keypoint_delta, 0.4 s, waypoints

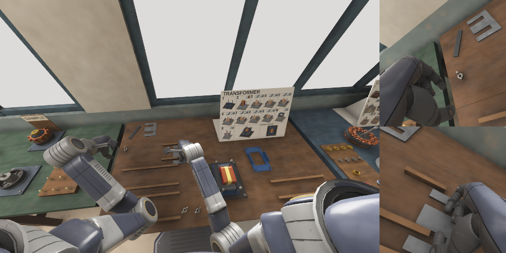R -55 649 351, -22 98 -4, -8 2 100, 22, tips 16 21 106, 17 73 108, 6 43 74, -10 40 66, -21 39 60. L -360 524 291, 0 100 -1, 26 0 -97, 17, tips 15 -24 124, 15 -69 125, 7 -43 74, -10 -40 66, -21 -39 59. Base. Camera 1455, 0 76 65, 100 0 0

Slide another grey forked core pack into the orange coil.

R500508500500500496499500505t500500500i500500500m500500500r500500500l501500499 L500500500499500504501500496t500500500i500500500m500500500r500499499l500500500 B500500500
